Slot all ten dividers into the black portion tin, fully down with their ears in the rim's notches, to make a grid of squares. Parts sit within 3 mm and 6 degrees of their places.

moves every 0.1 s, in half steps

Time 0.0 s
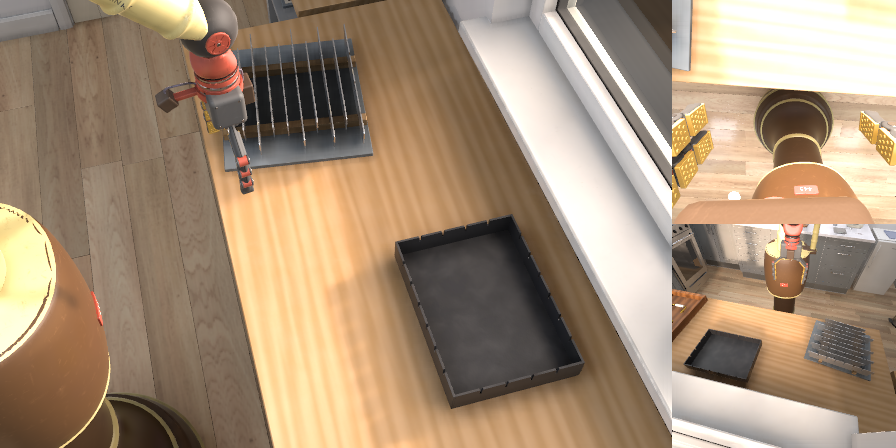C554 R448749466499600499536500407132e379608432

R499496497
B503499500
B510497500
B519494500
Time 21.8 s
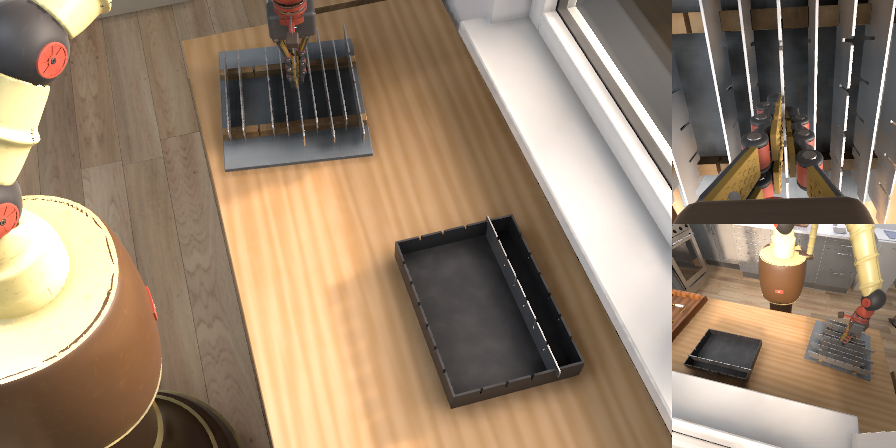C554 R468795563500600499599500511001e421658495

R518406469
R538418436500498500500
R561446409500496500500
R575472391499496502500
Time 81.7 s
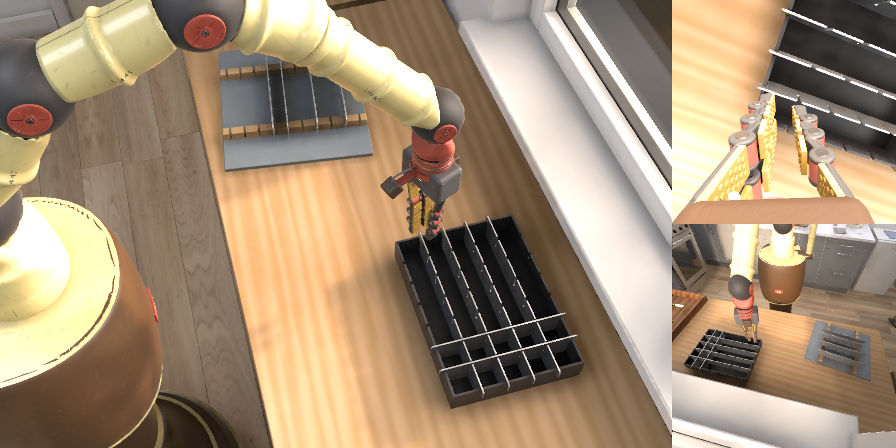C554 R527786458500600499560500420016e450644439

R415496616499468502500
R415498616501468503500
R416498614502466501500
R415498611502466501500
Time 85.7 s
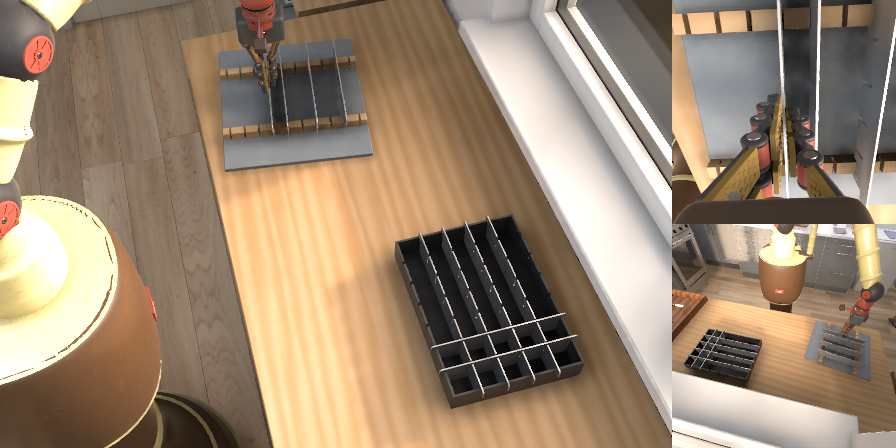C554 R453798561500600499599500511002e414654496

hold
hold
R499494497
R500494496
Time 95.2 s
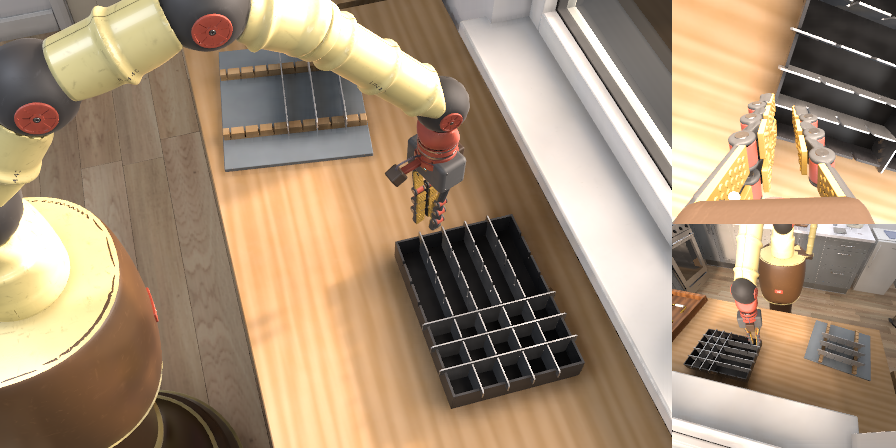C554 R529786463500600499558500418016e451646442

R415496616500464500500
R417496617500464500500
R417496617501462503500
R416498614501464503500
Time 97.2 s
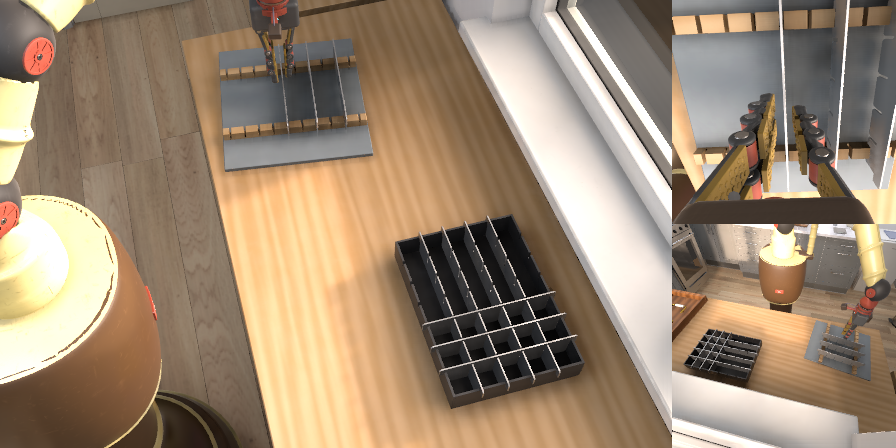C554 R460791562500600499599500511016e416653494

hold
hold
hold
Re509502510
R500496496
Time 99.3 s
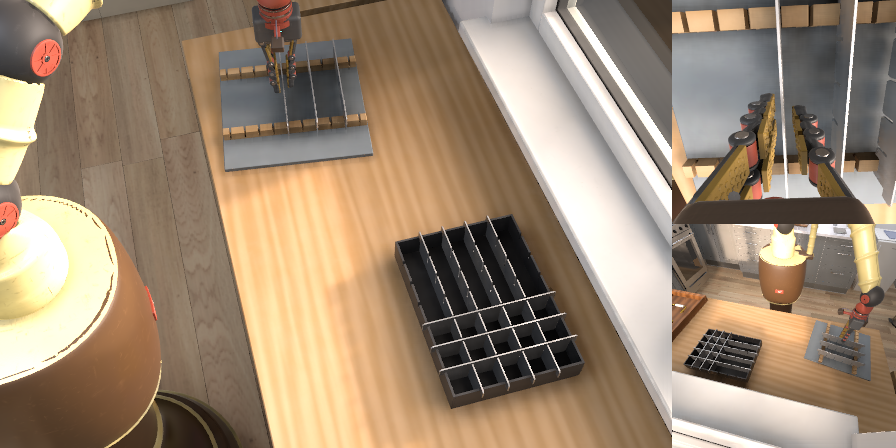C554 R461798562499600500599501511016e418657495

hold
hold
hold
hold
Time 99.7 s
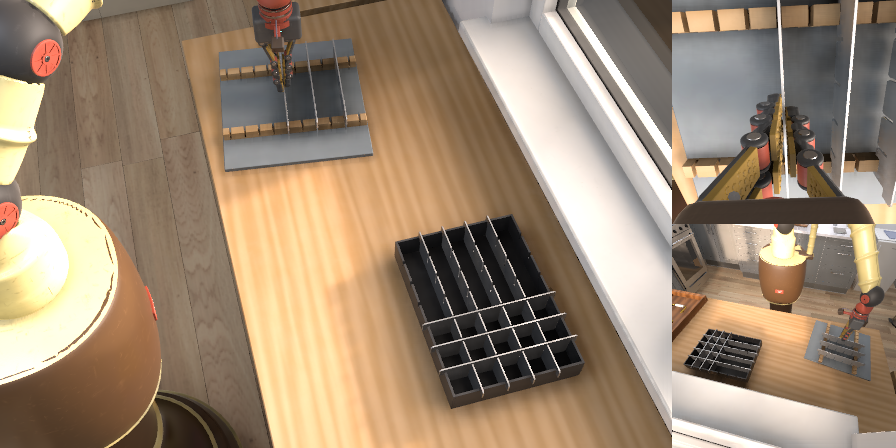C554 R461798562499600500599501511002e418657495

hold
R499484497
R499468497
R499438497
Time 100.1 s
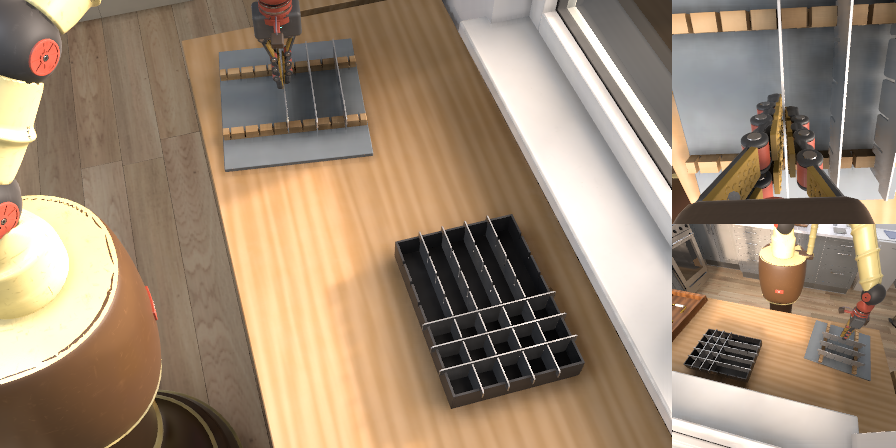C554 R461794562499600500599501511001e418655495

R501418492
R517408470500508500500
R538418442498518499500
R561446413500528500500
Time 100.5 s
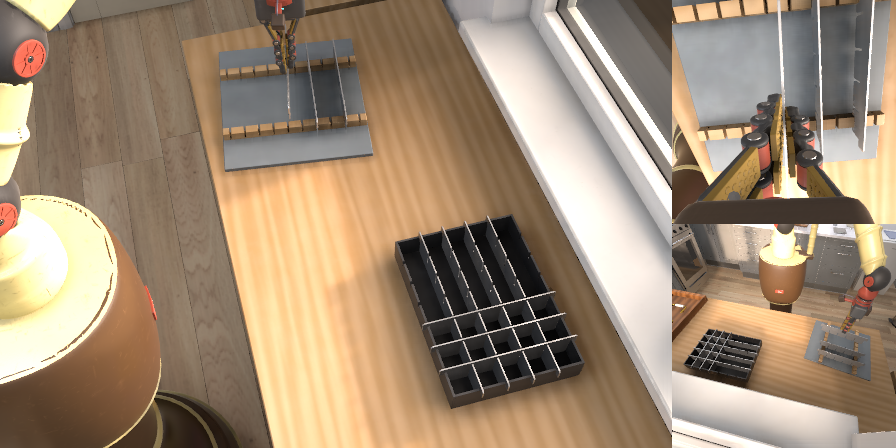C554 R465778555500600500600500503001e416644487

R575472397500534500500
R580490386499536502500
R579494388498536499500
R577496387498536499500
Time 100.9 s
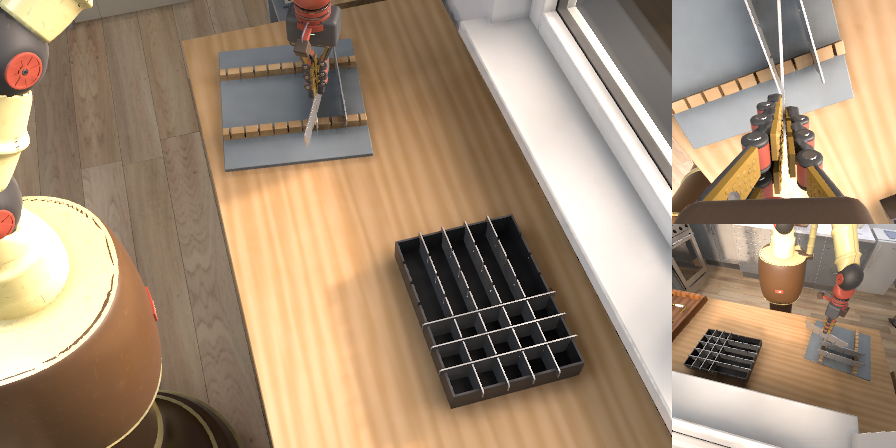C554 R480776535499600500598501481001e424639475

R577496387498536499500
R578496385498536499500
R580496386498536499500
R580496386498536499500
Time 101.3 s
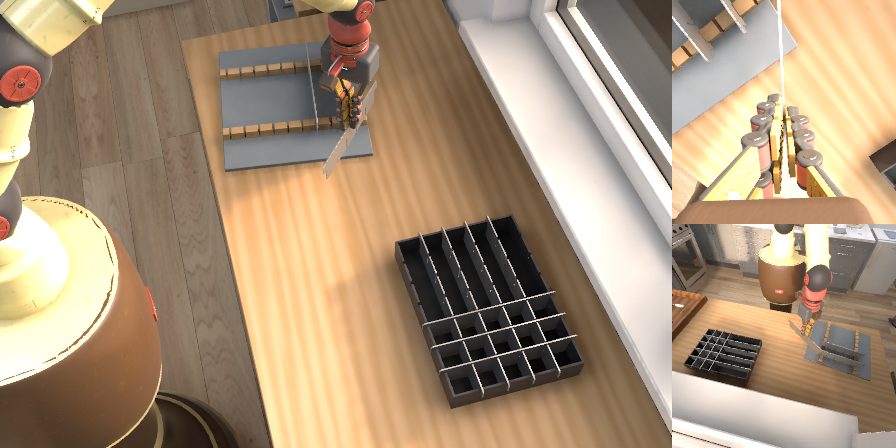C554 R498776510499600500589501454001e432638464

R579496388498536499500
R577496387499536497500
R577496387499536497500
R579496388498536499500
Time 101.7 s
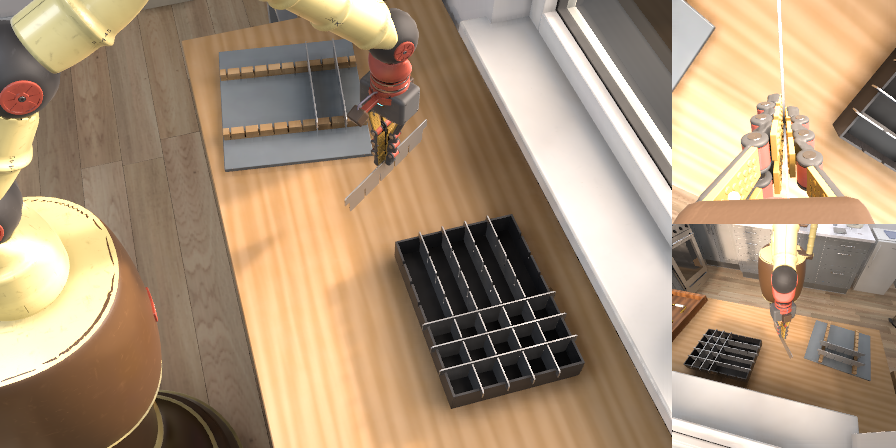C554 R513776488499600500574501433001e440638453

R579496388498536499500
R580498386498536499500
R577496387501536498500
R577496387501536498500
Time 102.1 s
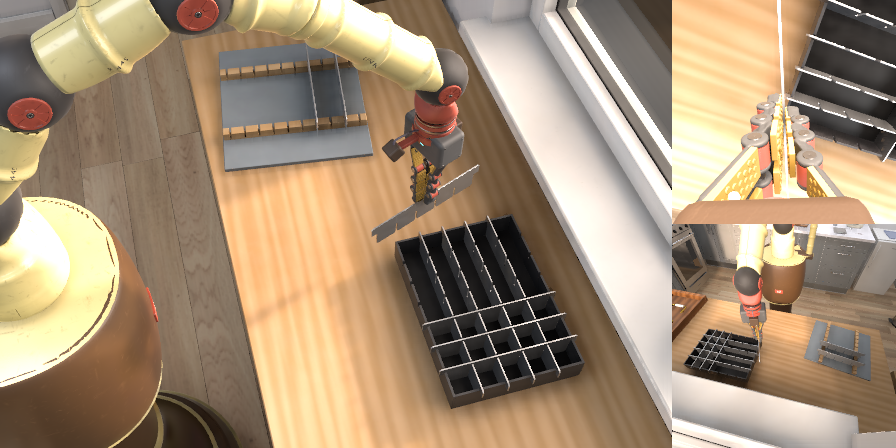C554 R530776466499600500555501417001e448642442

R577496387499536497500
R579500388498536499500
R575506393498536499500
R564522408498530499500
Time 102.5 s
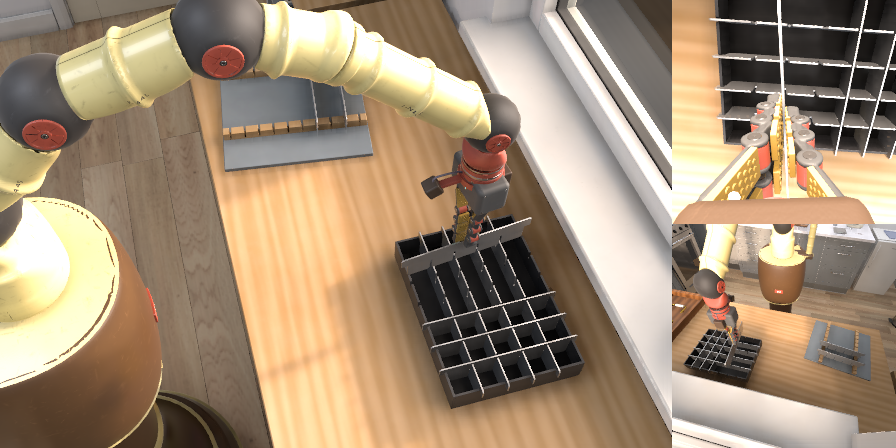C554 R545778444499600500533501405001e457649431

R548532429499522497500
R526536461499512497500
R508528486499506497500
R497514501
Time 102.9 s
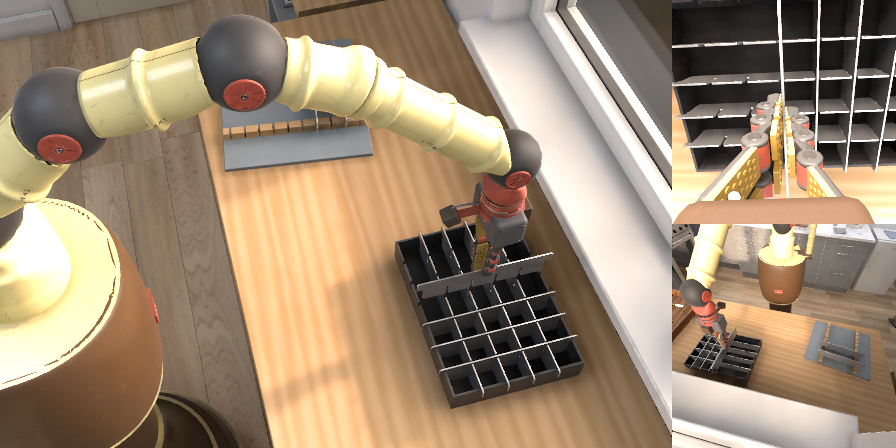C554 R551785436499600500525500403001e462657426

R496502505
hold
hold
hold
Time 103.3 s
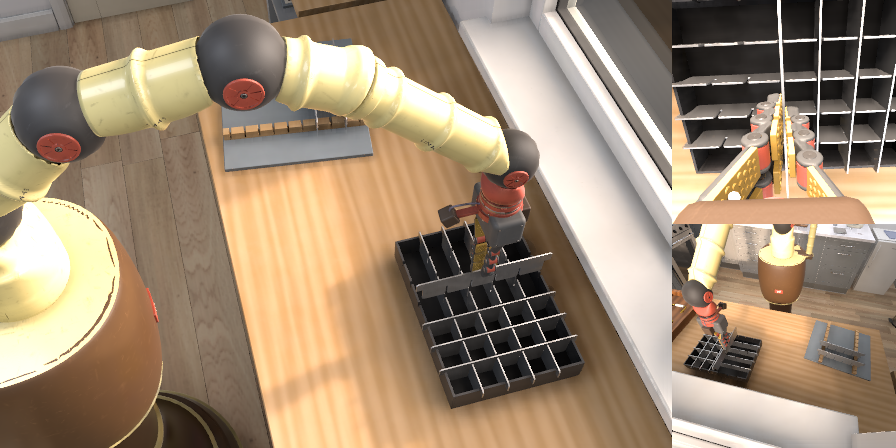C554 R551785436500600500525500403001e463657426

hold
hold
R494496504
hold
hold
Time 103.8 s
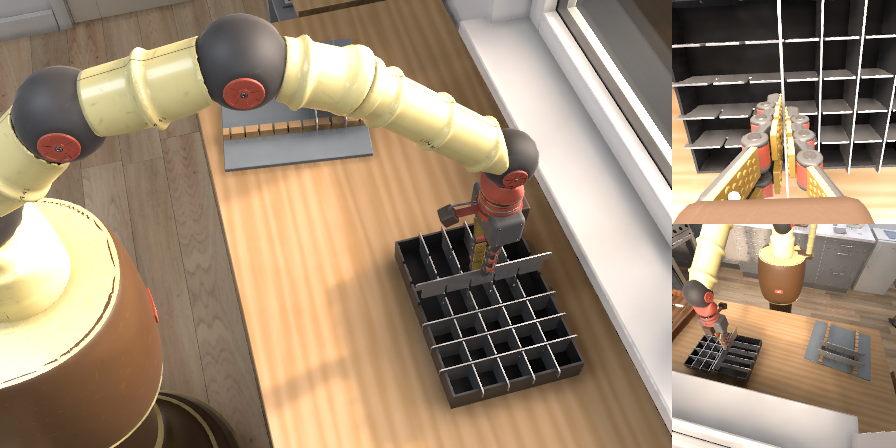C554 R550785437499600500525500403001e462657426

hold
R497504501
R496512500
R496526500
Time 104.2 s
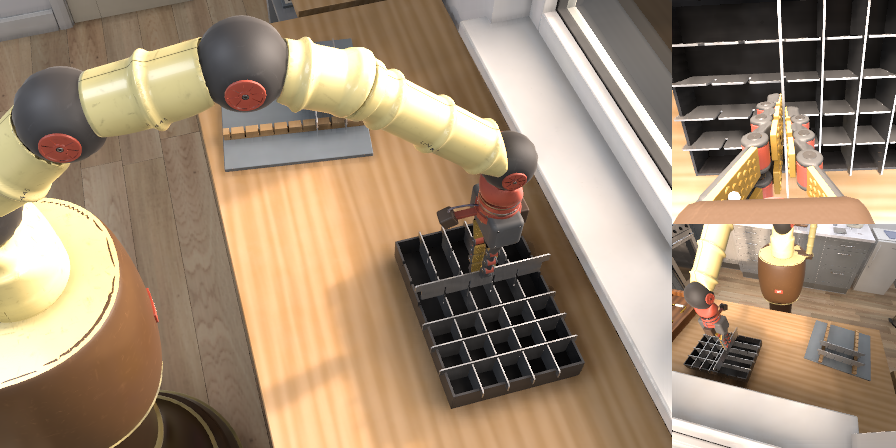C554 R550787437499600500525500403001e463658427

R496534498
R496534500
R497526501
R497518501
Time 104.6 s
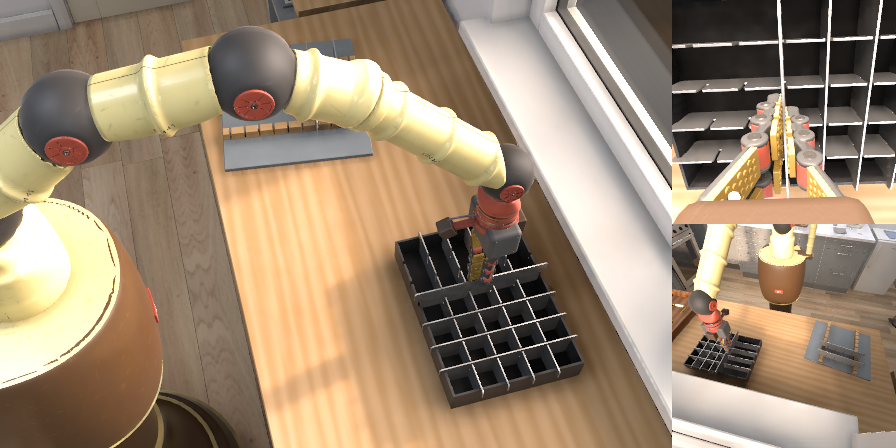C554 R550794437499600500525500403001e465662427

R496520500
R496516500
R497512501500500500514
R497506501500500500503
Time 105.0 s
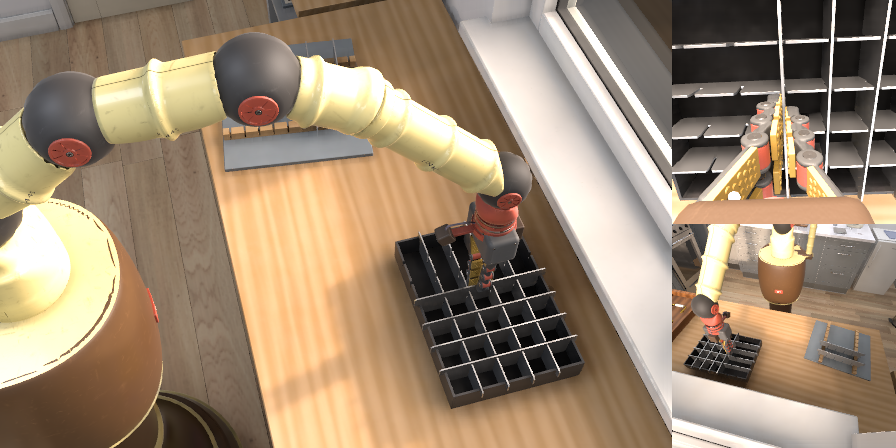C554 R550798436500600500525500403001e466664427

hold
hold
hold
hold
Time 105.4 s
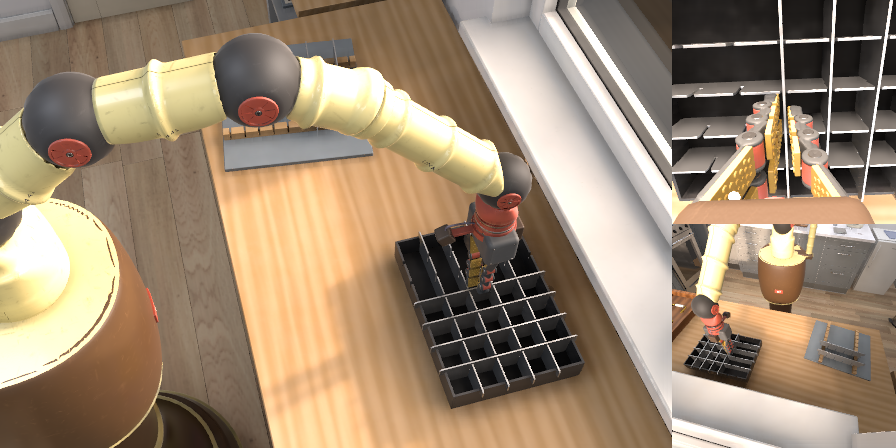C554 R550798436500600500525500403008e466665427

hold
R497486503500500500507
R496478505
R495482515
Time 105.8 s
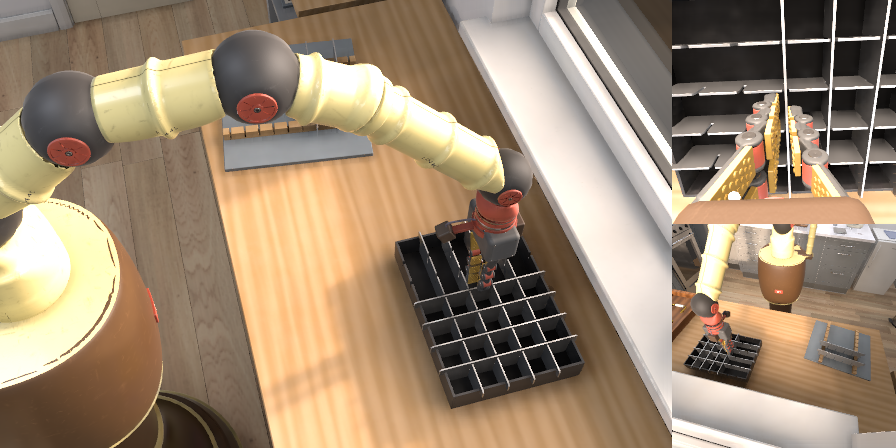C554 R550796437500600500525500403008e465664427

R492496523
R494510519
R497514507
R498510499
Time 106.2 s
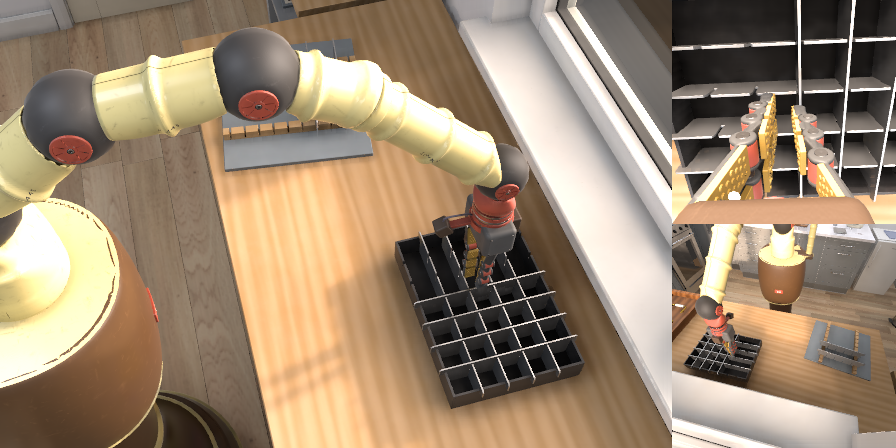C554 R550798440500600500525500403015e466665429

hold
hold
R496490498
R496474500
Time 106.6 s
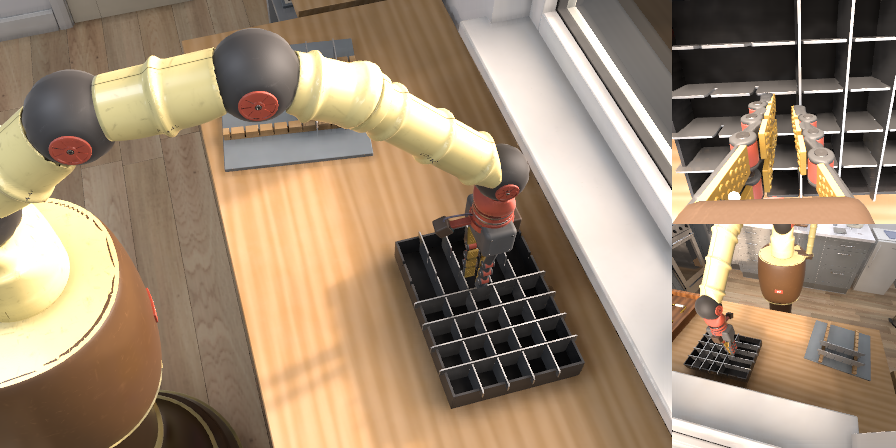C554 R550797440499600500525500403015e466665429

R487448516500494500500
R473430536500488500500
R453440573500476500500
R434464602500466500500
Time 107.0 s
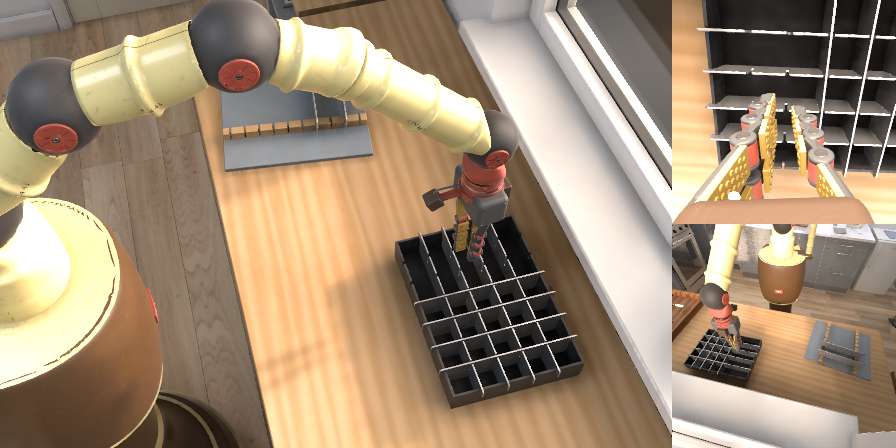C554 R545787447500600500533500406015e460655432

R424486620499462502500
R427494623499460502500
R426496621499460502500
R425498618502460501500
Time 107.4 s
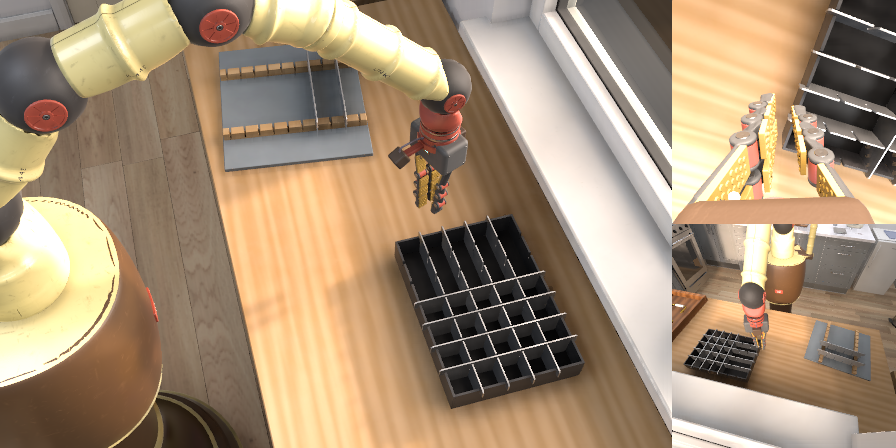C554 R529786475499600499560499420015e453650445

R425496618502460501500
R425494618502460501500
R425496618502460501500
R426498616502460501500
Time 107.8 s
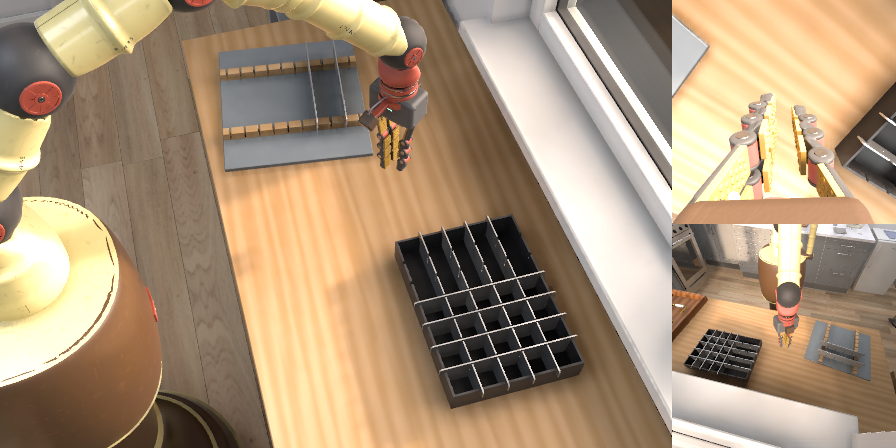C554 R514786499500600499580499440015e445647458

R428498617502460501500
R428496617502460501500
R427496619502460501500
R425496618502460501500
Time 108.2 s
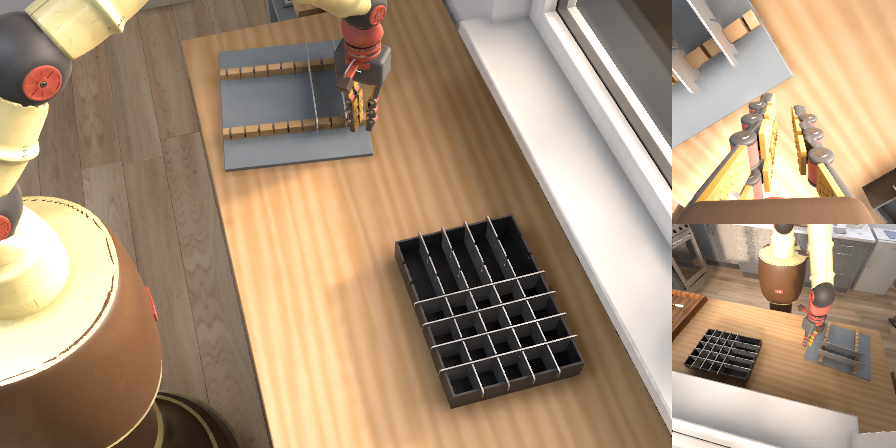C554 R500786524500600499594500465015e437648471

R426496616502460501500
R426496616502460501500
R428496617502460501500
R427500614502462501500
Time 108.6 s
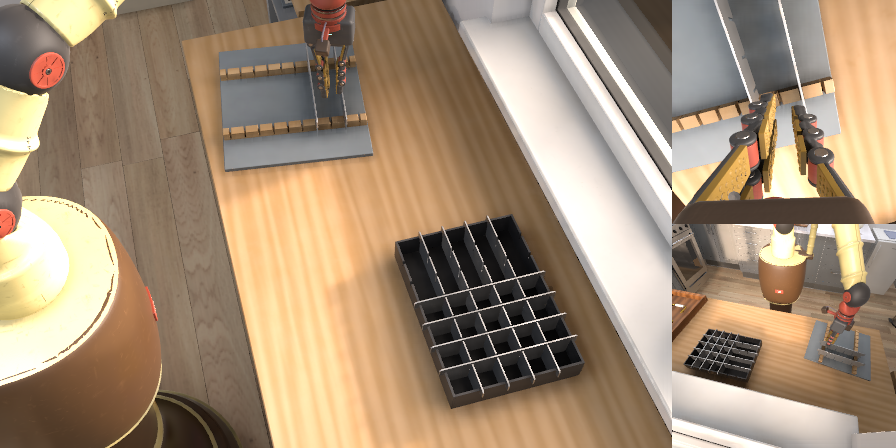C554 R485786548500600499600500493015e429652483

R435506600502466501500
R445512583502472501500
R466518553502480501500
R482518527502490501500
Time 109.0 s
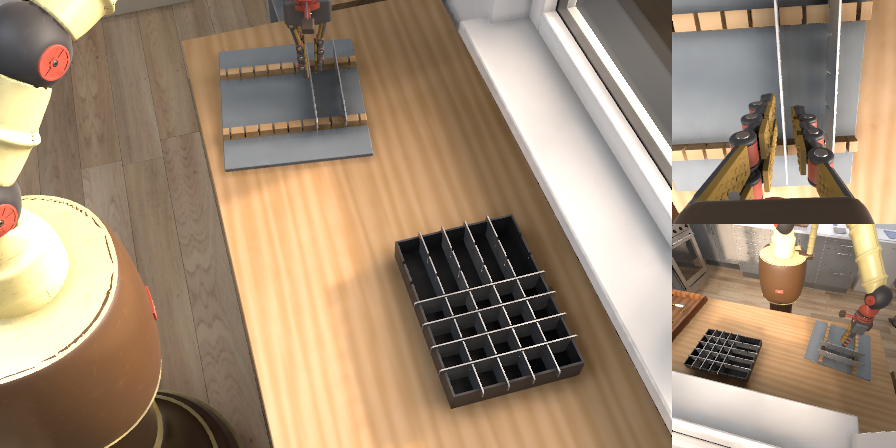C554 R475789563500600498599500511015e424658493

R493512506
hold
Re507504509
hold
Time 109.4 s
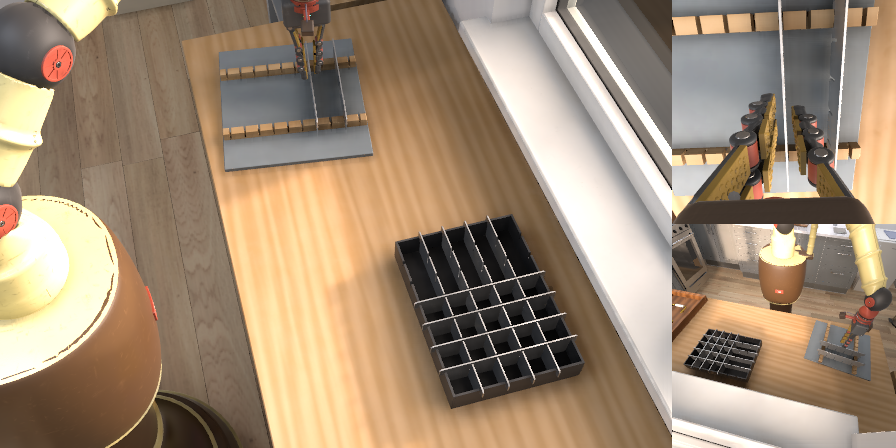C554 R475791564500600499599500511015e424659494

hold
hold
hold
hold
R501494494
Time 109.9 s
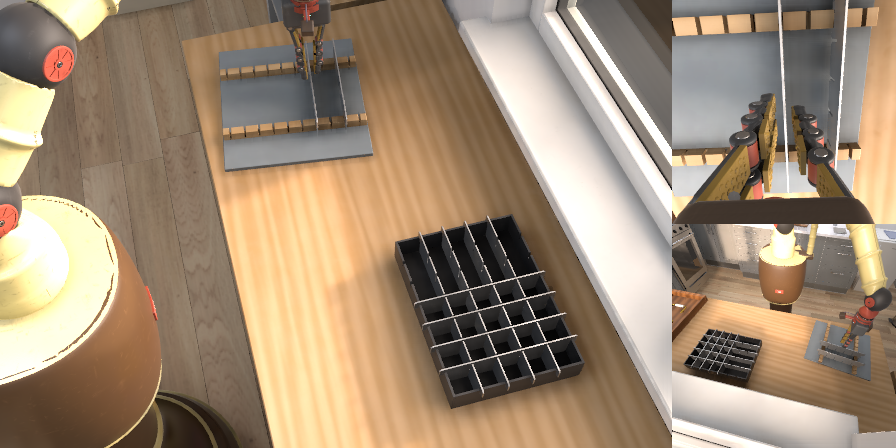C554 R475791564500600499599500511015e424659494

R501494492
hold
hold
hold
R496502498
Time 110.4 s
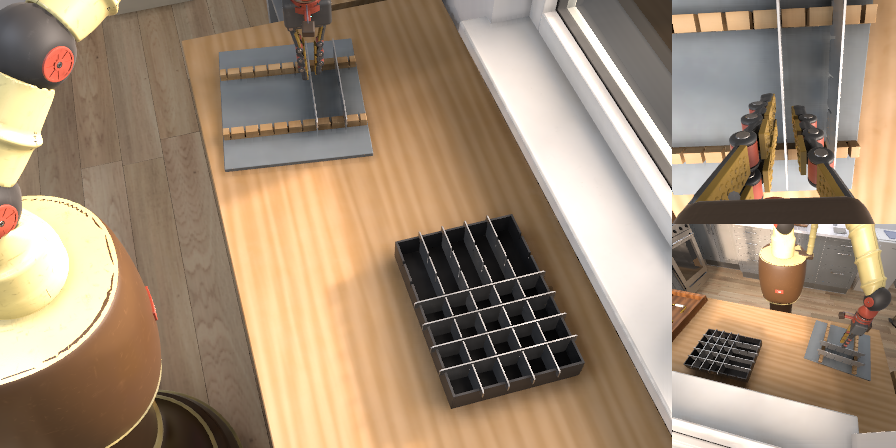C554 R475791563500600499599500511015e424659494

R496510498
R499522497
R500528496
R500526496
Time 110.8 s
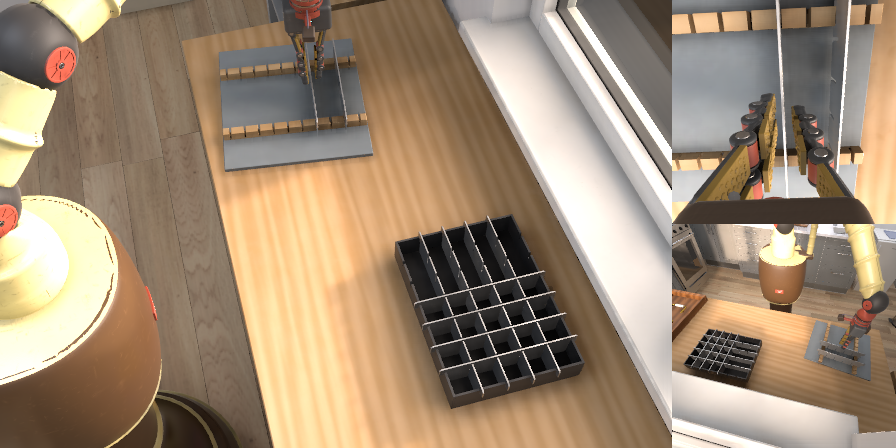C554 R475795564500600499599500511015e425662495

R497516497
R499504497
R497500497
hold
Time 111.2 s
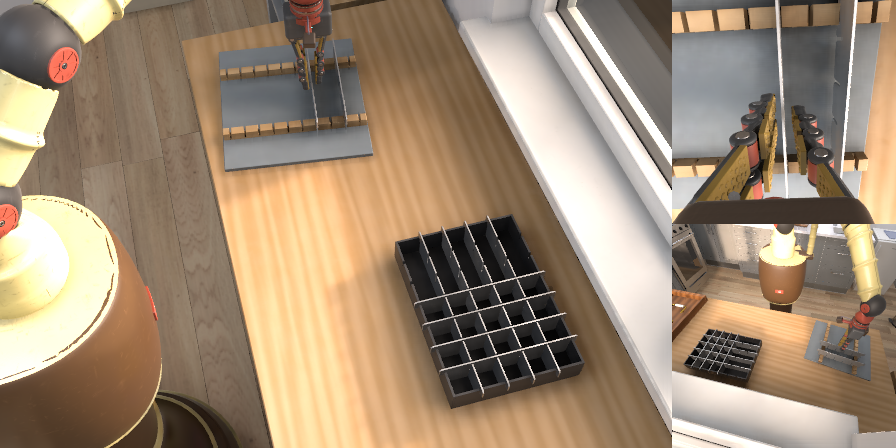C554 R475798564500600499599500511015e425663496

R499496497500500500485
R499496497
hold
hold
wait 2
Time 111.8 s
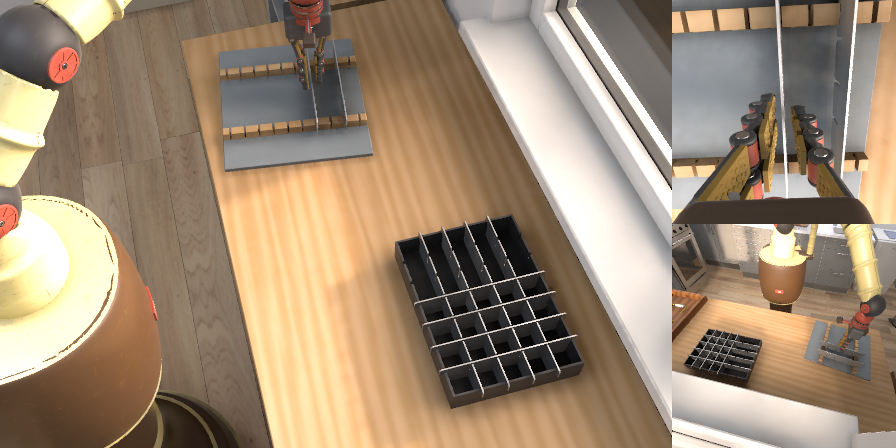C554 R475798564500600499599501511015e425664496

hold
hold
hold
hold
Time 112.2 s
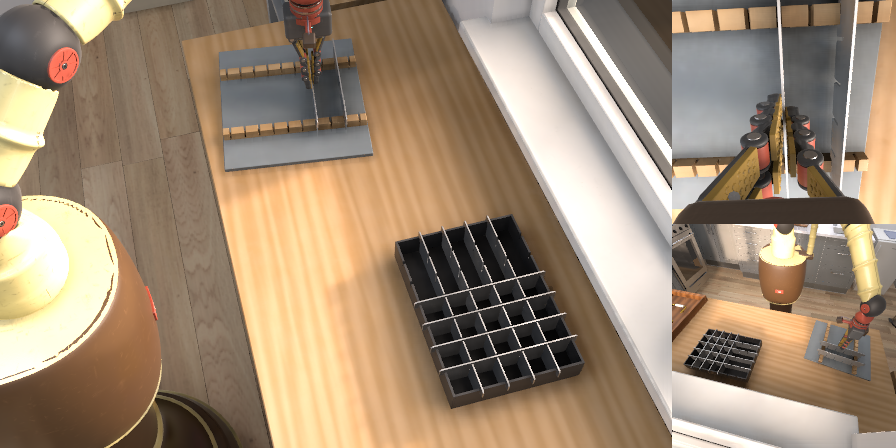C554 R475798564500600499599501511002e425664496

hold
hold
R499484497
R499468497
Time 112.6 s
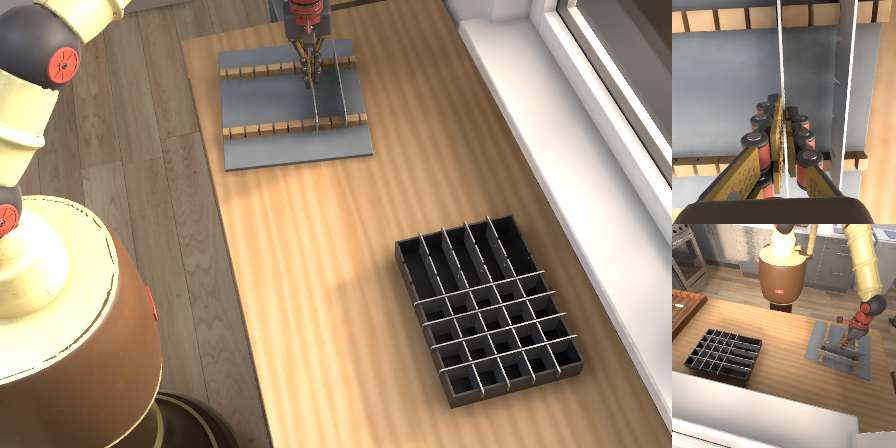C554 R475797564500600499599500511001e425663496

R499440497
R499420491
R515410471500508500500
R531416444500518500500
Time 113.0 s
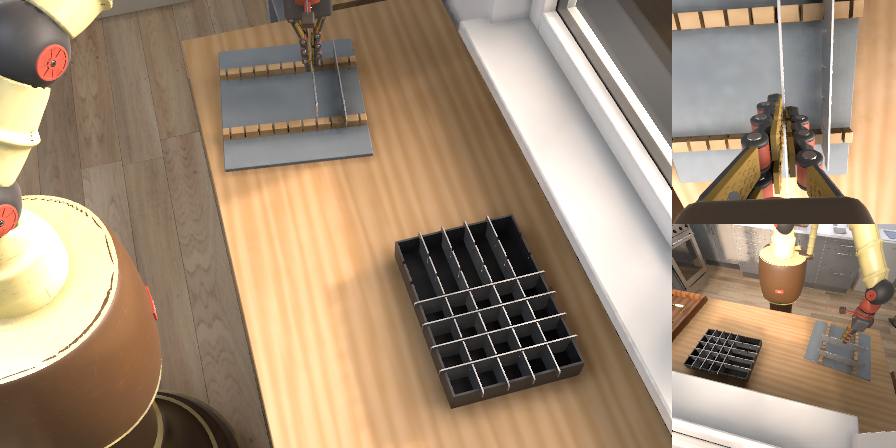C554 R477782560500600499600500507001e423654491

R552442414500530500500
R566468393500536500500
R570490384499540502500
R569494386499540502500
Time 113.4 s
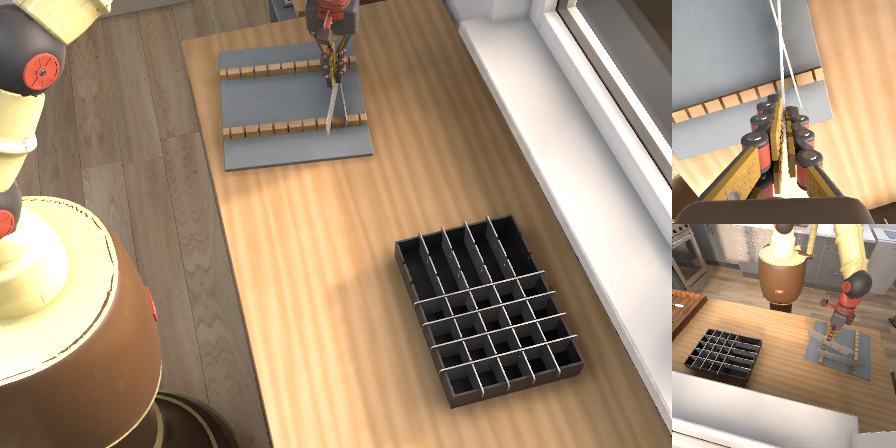C554 R488776542500600500599500486001e428646479

R569496386498540499500
R569496386498540499500
R568496383498540499500
R570496384498540499500
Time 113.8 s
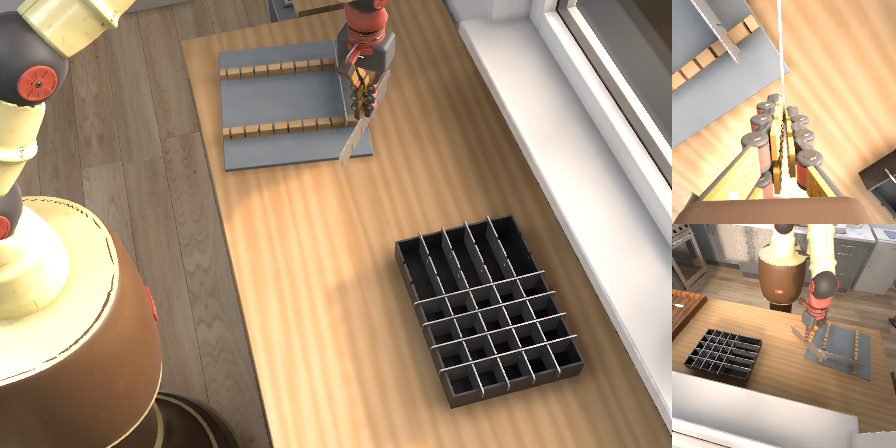C554 R504776517499600500589501455001e436643468

R570496382498540499500
R570496384498540499500
R570496384498540499500
R569496386498540499500
